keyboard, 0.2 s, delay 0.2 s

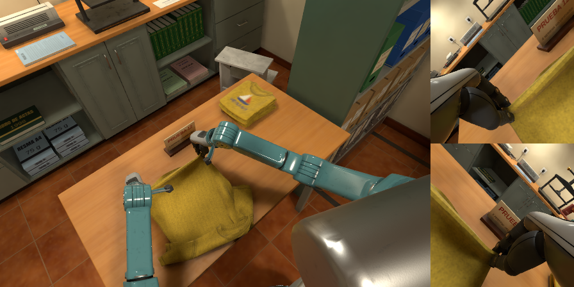R -98 799 569, -6 100 6, -73 -9 68, 0, tips 16 34 125, 21 48 125, 4 45 124. L -293 798 405, -6 100 7, 57 9 -82, 0, tips 15 -36 125, 22 -50 125, 3 -47 126. Base. Camera 880, -4 80 60, 100 5 0

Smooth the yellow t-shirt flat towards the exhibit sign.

-
